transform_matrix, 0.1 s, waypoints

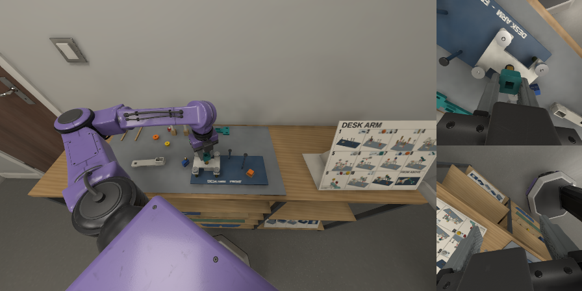R 391 -335 301, 0 0 -100, -99 10 0, 94. L 366 274 125, 0 0 -100, -87 49 0, 31. Base. Head 34 52. Camera 113 42 614, 52 34 -78, 56 -83 0
right matrix: -0.105 -0.994 0.000 0.391 -0.994 0.105 -0.001 -0.335 0.001 0.000 -1.000 0.301; gripper: 0.094
left matrix: -0.487 -0.873 -0.002 0.366 -0.873 0.487 0.001 0.274 0.000 0.002 -1.000 0.125; gripper: 0.031
base: 0.000 0.000 0.000
head: 0.589 0.901

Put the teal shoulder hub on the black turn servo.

right matrix: -0.090 -0.996 -0.003 0.391 -0.996 0.090 0.001 -0.335 0.000 0.003 -1.000 0.301
left matrix: -0.488 -0.873 -0.001 0.367 -0.873 0.488 0.001 0.274 -0.001 0.001 -1.000 0.122; gripper: 0.001
base: 0.001 0.000 0.000
head: 0.582 0.899
